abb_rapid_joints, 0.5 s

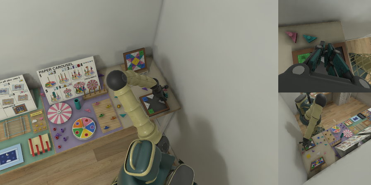R joints 137 4 -67 134 18 -25 75, 207 -663 855, -44 -23 -87, -46 89 0, 10. Torso joints 481. Base. Camera 63 311 2452, 18 -49 -85, -87 -49 10
MoveAbsJ [137.1,4.2,-67.3,134.2,18.1,-24.7,74.8], vmax, fine, tool0;
g_MoveTo 10.4;
Set_torso [480.5];
Set_base [0.0,0.0,0.0];

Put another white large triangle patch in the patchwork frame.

MoveAbsJ [136.7,5.0,-67.0,133.8,18.3,-24.3,74.9], vmax, fine, tool0;
g_MoveTo 24.5;
Set_base [0.2,0.0,0.0];
